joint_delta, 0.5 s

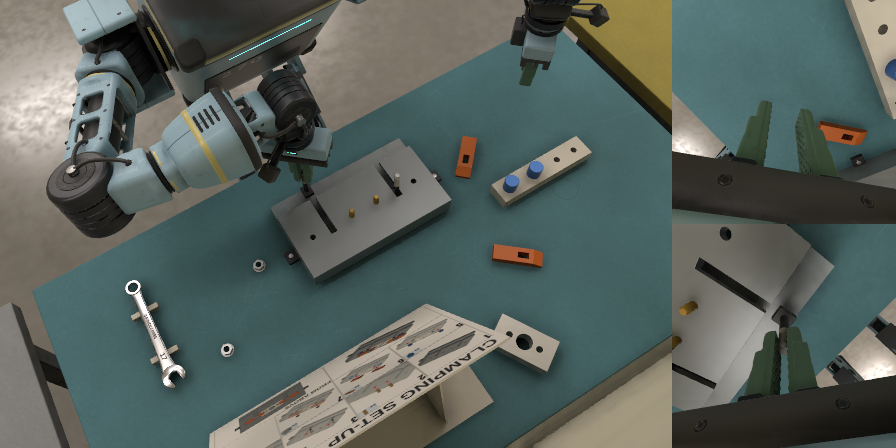R joints 136 27 -87 117 105 -93 133, 405 -70 94, 1 0 -100, -68 -74 -1, 8. L joints 152 67 -102 108 -75 101 -94, 461 373 131, 0 0 -100, 71 -70 0, 24. Torso joints 329. Base. Camera 928 -245 1002, -40 17 -90, 51 86 -6

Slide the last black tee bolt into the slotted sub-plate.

R487499491486483504485497 L500500500500500500500500 B500500500
